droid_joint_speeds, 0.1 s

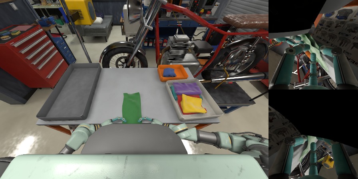R joints 20 54 -77 132 23 -25 22, 274 -36 894, 29 84 -47, 16 44 88, 21, tips 0 -19 147, 16 9 147, -16 9 147. L joints -19 34 -19 132 78 -58 -30, 274 62 894, 32 -82 -47, -17 44 -88, 22, tips 0 19 147, 16 -9 146, -16 -9 147. Torso joints 461. Base. Head 0 52. Camera 98 0 1490, 61 0 -79, 0 -100 0

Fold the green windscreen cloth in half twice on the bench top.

[0.00, 0.01, -0.01, -0.02, -0.01, 0.04, -0.02, 0.89, 0.000, 0.026, 0.000, -0.026, -0.010, 0.000, 0.026, -0.010, 0.000, -0.01, 0.02, 0.01, -0.02, 0.03, 0.03, -0.05, 0.88, 0.000, -0.024, 0.000, -0.021, 0.011, -0.001, 0.021, 0.011, 0.000, 0.000, 0.000, 0.000, 0.00, 0.00, 0.00]
